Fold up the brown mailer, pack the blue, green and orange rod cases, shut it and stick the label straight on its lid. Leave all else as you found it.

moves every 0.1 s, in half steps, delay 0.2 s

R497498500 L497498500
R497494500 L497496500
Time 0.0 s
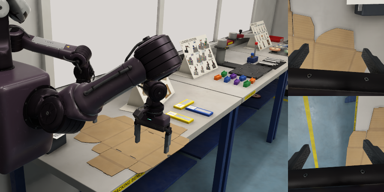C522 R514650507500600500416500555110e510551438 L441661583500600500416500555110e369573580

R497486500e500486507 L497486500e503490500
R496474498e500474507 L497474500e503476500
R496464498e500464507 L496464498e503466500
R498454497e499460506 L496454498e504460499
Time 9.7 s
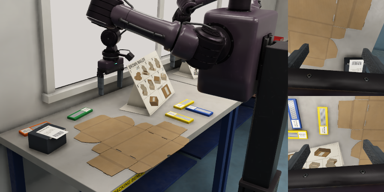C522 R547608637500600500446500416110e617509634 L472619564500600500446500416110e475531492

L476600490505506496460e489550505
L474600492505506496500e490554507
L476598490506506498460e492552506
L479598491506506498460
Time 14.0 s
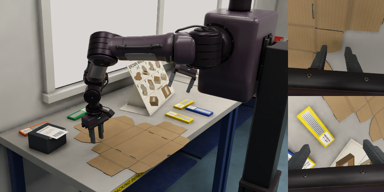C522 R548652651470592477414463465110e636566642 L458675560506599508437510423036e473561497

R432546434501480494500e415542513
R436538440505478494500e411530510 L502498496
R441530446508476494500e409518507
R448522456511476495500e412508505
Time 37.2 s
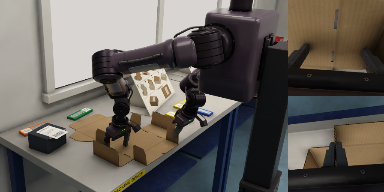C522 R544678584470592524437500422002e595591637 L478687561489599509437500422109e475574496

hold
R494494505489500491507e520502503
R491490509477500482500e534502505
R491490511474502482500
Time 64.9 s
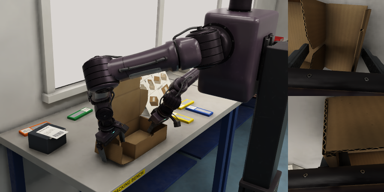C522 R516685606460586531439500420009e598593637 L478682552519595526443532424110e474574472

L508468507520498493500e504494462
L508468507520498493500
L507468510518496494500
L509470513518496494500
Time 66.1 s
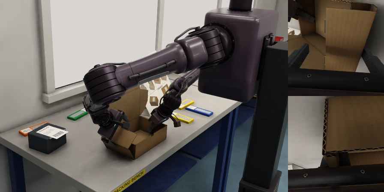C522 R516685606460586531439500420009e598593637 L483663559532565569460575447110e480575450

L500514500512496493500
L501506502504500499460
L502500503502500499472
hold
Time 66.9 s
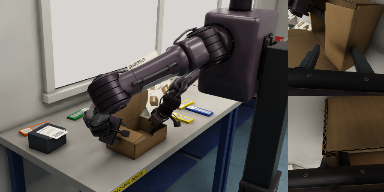C522 R516685606460586531439500421009e598593637 L483664559533553578467584456065e482579448

hold
L501500502
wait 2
L505506504487500509475e490488510
L506512505475500520500
L502514503472500523500
L500518500471500521500
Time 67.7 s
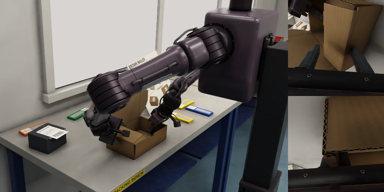C522 R516685606460586531439500421009e598593637 L484665559530560574463579451065e480576450

L500518500471500521500
L500514500471500521500
L502510503471500521500
L502508503471500521500e482490553
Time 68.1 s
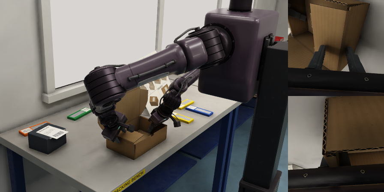C522 R516685606460586531439500421009e598593637 L483669559518579559452559435040e478575456

L505508504471500521500e482490560
L502512503471500521500e485494568
L502518503471500521500e490502571
L501524502473500520500e496510572
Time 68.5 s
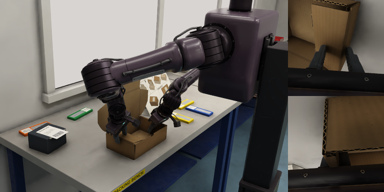C522 R516685606460586531439500421009e598593637 L484671560504592540444535425040e474573468

L503524500476500518500e499510570
L500524500479500518500
L496524498489500525500
L491524494501498532500
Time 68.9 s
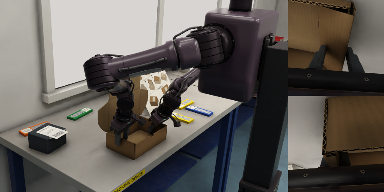C522 R516685606460586531439500421009e598593637 L484676560490597521440511421040e474575483

L487520492510498530500
L484514492517500527500
L488508494518500524500e500500483
L490504497515500521500
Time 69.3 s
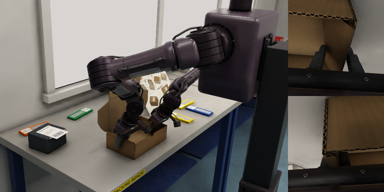C522 R516685606460586531439500421009e598593637 L482680560469592523440500420040e475578482

L492504499509500513500
hold
hold
L496502498498500501460
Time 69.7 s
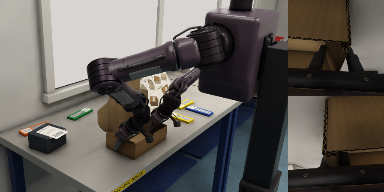C522 R516685606460586531439500421009e598593637 L481681559458585532440500420041e475577481

L496502498
hold
hold
hold
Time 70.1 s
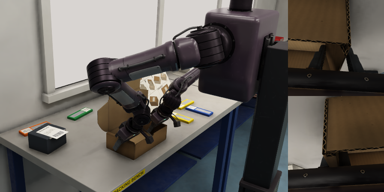C522 R515685605459586530439499421009e598593637 L481681560458585532440500420025e475577481

hold
hold
hold
hold
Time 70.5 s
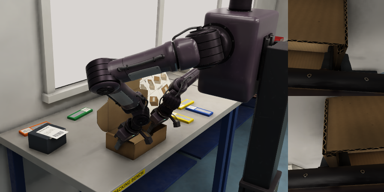C522 R515685605460586531439500421009e598593637 L480681559458585532440500420009e475577481

hold
hold
hold
hold
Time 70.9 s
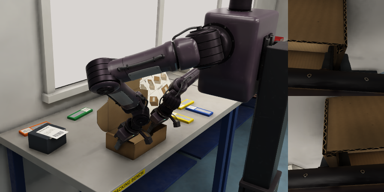C522 R515685605460586531439500421009e598593637 L480681558457585532440500420008e475577481

hold
L504514505500498500507
L504526505
L504532505
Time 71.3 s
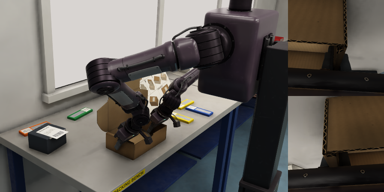C522 R515685605460586531439500421009e598593637 L480681559457585532440500420008e475577481

L504538505
L505536504
L504530502
L504532502
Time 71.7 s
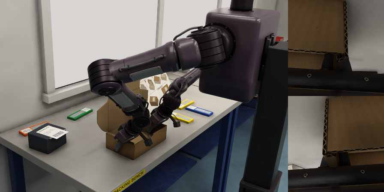C522 R515685605460586531439500421009e598593637 L480683559457585532440500420009e475578482

L504532502
L504534502500500500507
L502532503
L502532503
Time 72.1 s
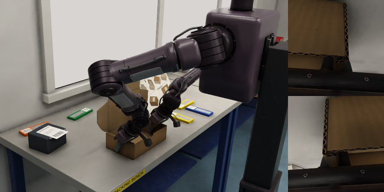C522 R515685605460586531439500421009e598593636 L480684559458585531440500420010e475579482

hold
hold
hold
hold
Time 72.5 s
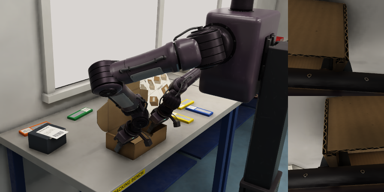C522 R515685605460586531439500421009e598593636 L480685559459586531440500420009e475579482

hold
R500514503
R500514503504500505521 L502530503502498503521
hold
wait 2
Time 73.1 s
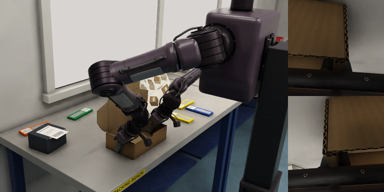C522 R515685605460586531439500421009e598593637 L480685559459586531440500420009e475579482

hold
hold
L501528504
hold
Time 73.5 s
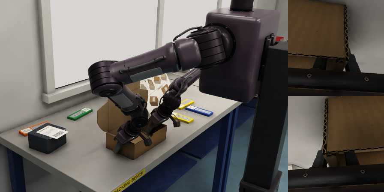C522 R515685605460586531439500421030e598593637 L480685559460587531440501420030e475579481

R501512504505500504510 L498528501498500511500e506512528
R501504504 L493530498490500520500
R508478497502500503536e503488508 L492530496488498521500
R520440483e518484511
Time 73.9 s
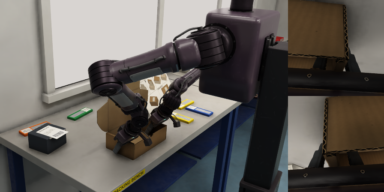C522 R515684606460586532439500421040e598593637 L480685558458586527439495421030e476580484

R531416488501500502500 L498522501501498509510
R548422507496500495500 L500506503
R559444536493500490500 L506476498503498510540
R568472562492500489500 L517436490504498509540e496486481
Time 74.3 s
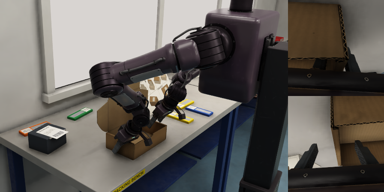C522 R523669604460586531439500421076e606591639 L480685557456586524439490421030e476581484

R574488575491500487500 L518412470502498506536e489474461
R574494577491500487500 L501416444e488464439
R571498577491500487500 L476438426e490452418
R568498576491500487500 L453464415e498444402
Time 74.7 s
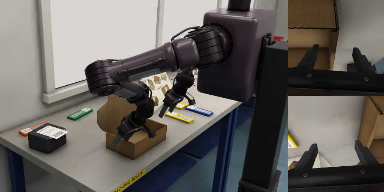C522 R538666620469592524439500421076e623578643 L482669551453585524440489421076e474576475

R568498576489500485500 L441484409e508442392
R568498576489500485500 L440490410e521448393
R568498579491500487500 L437488414e536460400
R569498578491500487500 L433486422499502498500e540468409
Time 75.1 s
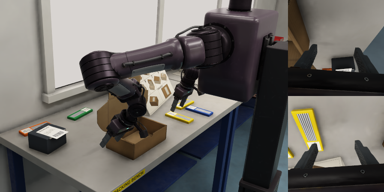C522 R553665638478596516439500421076e635565642 L470663532452585524440489420076e477564452

R572498579491500487500 L425486438494510495500e535480430
R571498580491500487500 L417484454486518488500
R568498579491500487500 L413482469481524484500
R568498579492500486500 L411478486480526483500
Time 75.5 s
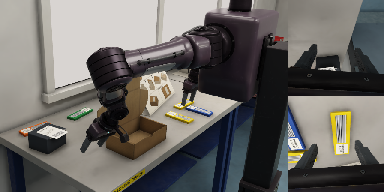C522 R569664655488599509439500421076e641558640 L453660518458588523434488426076e484558436

R569498578492500486500 L409476494481526481500
R569498578491500487500 L410474496481526481500
R554496557493500490500 L412474495483526480500
R527498523496500495500 L413474497486526481500e465482588
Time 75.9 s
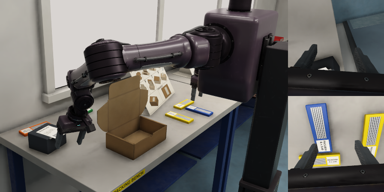C522 R584664674498600502439500420076e641557640 L432655516475595516418489443076e479555444

R507498502 L416474497487524482500
L426478494488522484500
L436482494492520486500
L458486496496514491500
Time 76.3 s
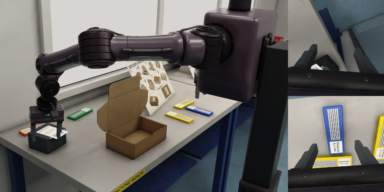C522 R587664677500600500439500420076e641558640 L414650516492599510408497461076e472552464

L483492497
hold
hold
hold
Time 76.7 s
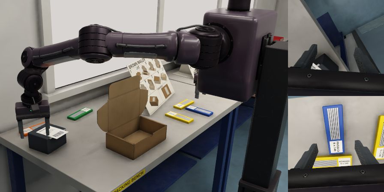C522 R587664677500600500439500420076e641558640 L408648516498600508406500467076e471552473

hold
hold
L502500496
hold
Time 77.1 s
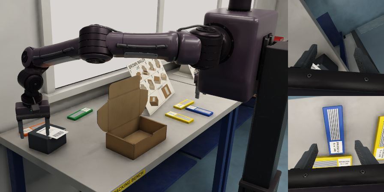C522 R587664677500600500439500420076e641558640 L408648516497600508406500467076e471552474

hold
R503538500
R505576504
R504590502
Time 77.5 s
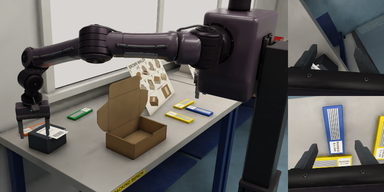C522 R587667677500600500439500421076e640559641 L408648515497600508406500467076e471552473

R500584500500500500464 L502500499
R500562497
R502536496
R502516496
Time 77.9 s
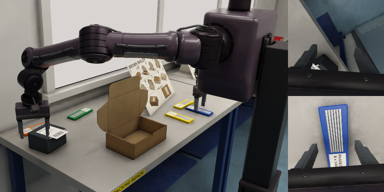C522 R587685678500600499439499420076e633569642 L408648516497600508406500467076e471552473

hold
hold
hold
hold
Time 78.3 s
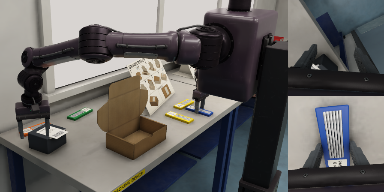C522 R587687678500600500439500420053e633570642 L408648515497600508406500467076e471552473

hold
hold
hold
R502496499
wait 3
R496454491500496500500
R487416482500490500500
R468424459502478499500
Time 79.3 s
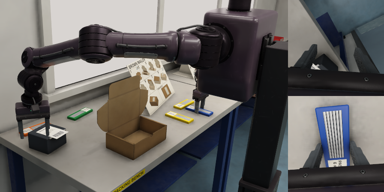C522 R587686678500600499440500420053e634568642 L408648516497600508406500467076e471552473

R447450435500468500500
R435468424500466500500
R432476424500466500500
R433480422500464500500e470516510
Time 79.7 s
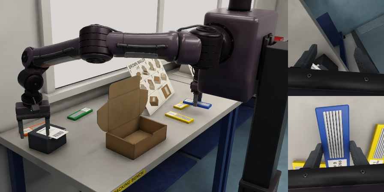C522 R578672668500600500456500410053e636564642 L408648515497600508406500467076e471552473

R433480422500464500500e461518511
R433480422500464500500
R435480421498464501500
R435480421498464501500
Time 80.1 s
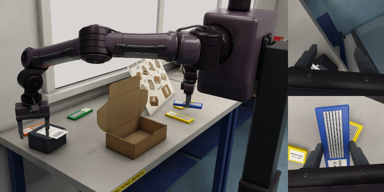C522 R563668651500600500482500402053e629568644 L408648515497600508406500467076e471552473

R436480423500464500500
R433480422500464500500e423524507
R433480422500466500500e411506508
R435480424500466500500e405494505
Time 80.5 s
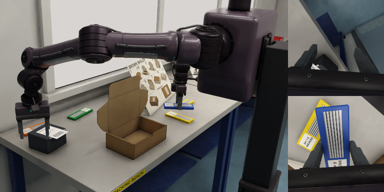C522 R546664631500600500514500401053e615574645 L408648515497600508406500467076e471552473

R435484421500464500500e400484502
R438490419500464500500e395478495
R438494419498466501500e391470486
R438496419498466501500e388466475
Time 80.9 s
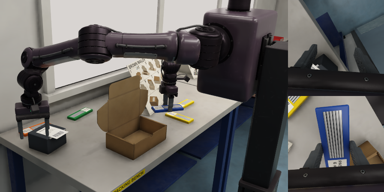C522 R531661614500600500540500409053e594571646 L408648515497600508406500467076e471552473

R438498419500464500500e390474464
R439500420500464500500e401492456
R441500419498464501500e409504447
R441500419500464503500
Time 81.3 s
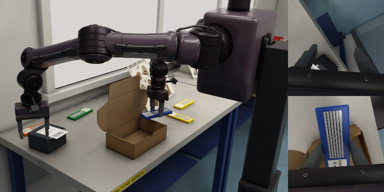C522 R518661598501600500561500421053e570566638 L408648515497600508406500467076e471552473

R445500424501468502500
R467498455500480500500
R492496486
hold
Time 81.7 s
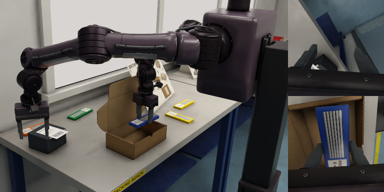C522 R505662581501600500579500439053e556567627 L407648515497600508406500467076e471552473

hold
hold
hold
R502498499
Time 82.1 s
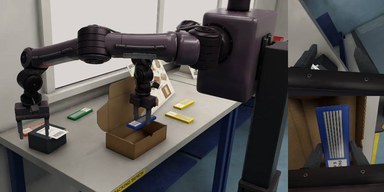C522 R505661581500600500580500440053e556567628 L408648515497600508406500467076e471552473

R503500500
hold
R505498504
R504496502
